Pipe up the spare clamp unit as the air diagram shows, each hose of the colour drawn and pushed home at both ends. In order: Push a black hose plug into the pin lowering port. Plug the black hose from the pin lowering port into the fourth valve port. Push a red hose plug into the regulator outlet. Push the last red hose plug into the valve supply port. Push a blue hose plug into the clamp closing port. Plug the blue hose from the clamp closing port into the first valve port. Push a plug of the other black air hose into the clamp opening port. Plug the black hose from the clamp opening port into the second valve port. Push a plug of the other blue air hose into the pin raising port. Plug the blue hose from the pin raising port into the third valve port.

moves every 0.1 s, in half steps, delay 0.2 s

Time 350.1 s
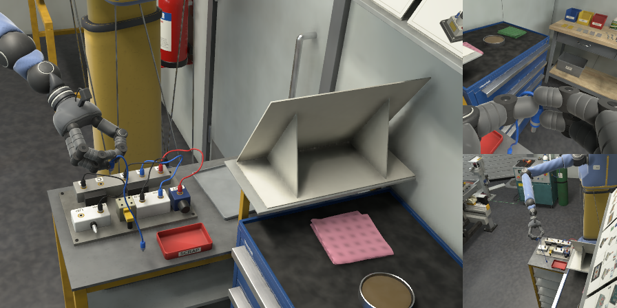C535 R448699520567544440435494424000t500487660i515502657m485511661e308633640

hold
hold
hold
hold
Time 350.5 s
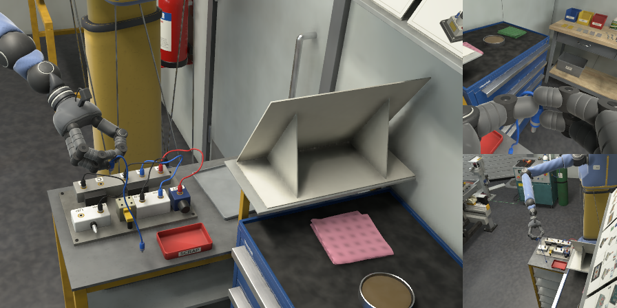C535 R448699520567544440435494424000t500487660i515502657m485511661e308633640

hold
hold
hold
hold
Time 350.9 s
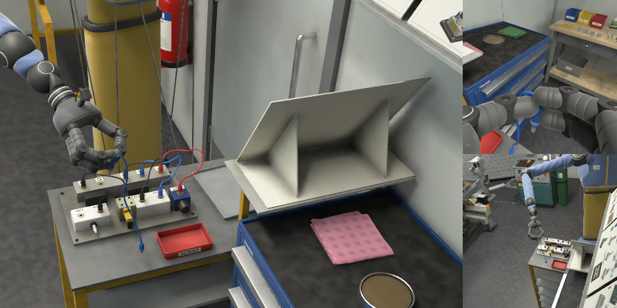C535 R448699520567544440435494424000t500487660i515502657m485511661e308633640

hold
hold
hold
hold
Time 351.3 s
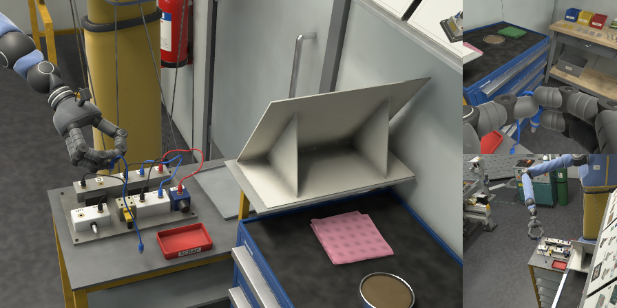C535 R448699520567544440435494424000t500487660i515502657m485511661e308633640

hold
R498498504
R488512503
R474526501
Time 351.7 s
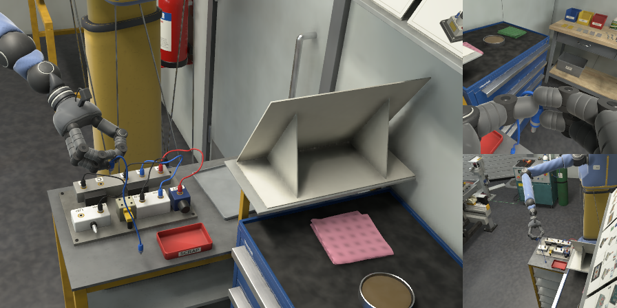C535 R448699520567544440435494424000t500487660i515502657m485511661e308633640

R465530516
R460526536500500500500
R460524550
R462522552
